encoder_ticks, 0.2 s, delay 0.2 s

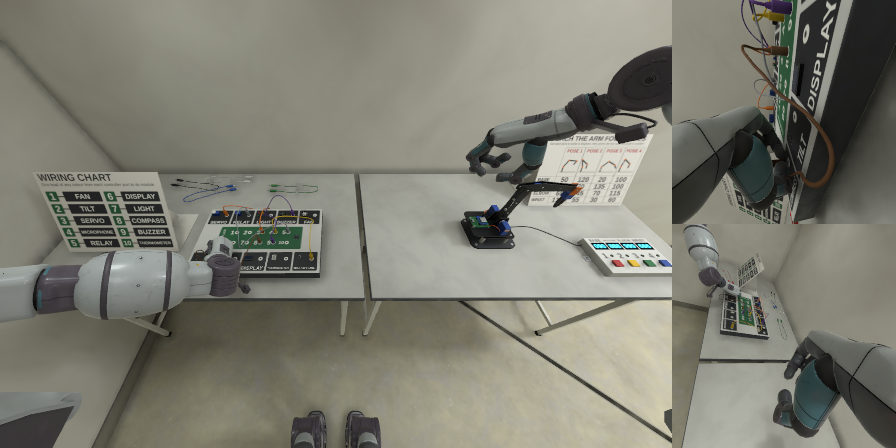R joints 87 82 -69 115 105 -62 -26, 563 -370 391, 0 0 -100, 57 82 0, 9, tips 24 37 133, 26 79 136, 9 54 93. L joints 71 63 -107 116 -8 -90 62, 544 456 52, 12 80 -58, -99 9 -8, 0, tips 22 -44 132, 27 -71 135, 8 -54 87. Torso joints 546. Base. Head 0 51. Camera 134 0 740, 63 0 -78, 0 -100 0
3039,2981,1259,3352,3248,1341,1756,9,24,37,133,26,79,136,9,54,93,2851,2765,828,3366,1959,1024,2756,0,22,-44,132,27,-71,135,8,-54,87,546,0,0,2048,2048,2627

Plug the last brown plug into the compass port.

3038,2980,1258,3352,3248,1342,1756,9,24,37,133,25,79,136,9,54,92,2869,2774,818,3378,1966,1025,2753,7,24,-39,133,26,-78,135,8,-55,92,546,0,0,2048,2047,2625
